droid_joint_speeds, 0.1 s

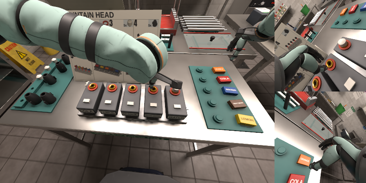R joints 100 78 -75 83 95 -77 70, 678 -372 115, 0 0 -100, 96 -26 0, 59, tips 13 3 105, 18 75 105, 4 75 105. L joints 126 45 -90 118 95 -86 120, 489 -21 102, 0 0 -100, -98 21 0, 18, tips 13 -24 104, 17 -55 105, 3 -55 106. Torso joints 130. Base. Head 5 37. Camera 226 5 405, 59 7 -81, 9 -100 -3

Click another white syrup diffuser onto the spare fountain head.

[0.00, 0.00, 0.00, 0.00, 0.00, 0.00, 0.00, 0.26, 0.000, 0.000, 0.000, 0.000, 0.000, 0.000, 0.000, 0.000, 0.000, -0.30, 0.70, 0.10, 0.33, -0.22, 0.28, -0.72, 0.52, 0.000, 0.000, 0.000, 0.000, 0.000, 0.000, 0.000, 0.000, 0.000, 0.000, 0.000, 0.000, 0.00, 0.00, 0.00]
